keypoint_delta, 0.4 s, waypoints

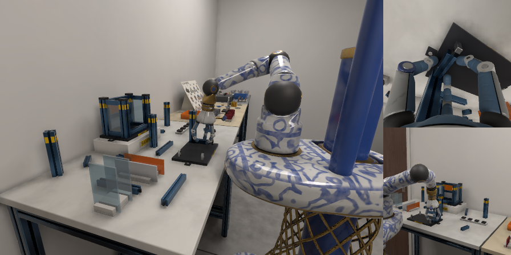R 60 320 897, -11 99 4, -32 0 -95, 42, tips 0 -29 147, 25 15 146, -25 15 146. Base. Camera 355, 0 28 96, 100 -1 0

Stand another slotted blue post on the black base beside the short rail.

R498356500500500495503499503t500499500i501501500m500500500 B500500500
